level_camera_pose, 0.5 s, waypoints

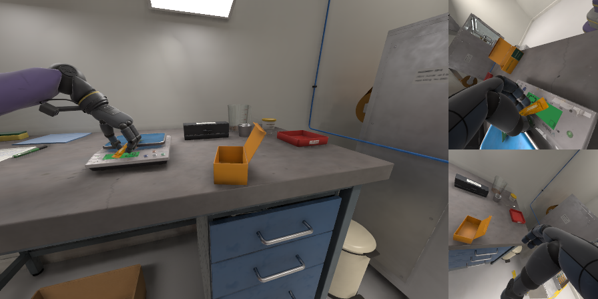R 129 -128 155, 0 100 0, 49 0 87, 83, tips 17 -11 104, 26 92 107, 7 92 107. L -282 136 431, 3 98 21, -99 0 12, 17, tips 16 -23 106, 26 -55 106, 7 -55 106. Camera 190, 0 32 95, 100 0 0
R532468289500600500549500587083t500500500i500500500m500500500 L429534358503598521401500512017t500500500i500500500m500500500

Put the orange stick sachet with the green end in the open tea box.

L432524357503598521401501512002t500490500i500509500m500509500
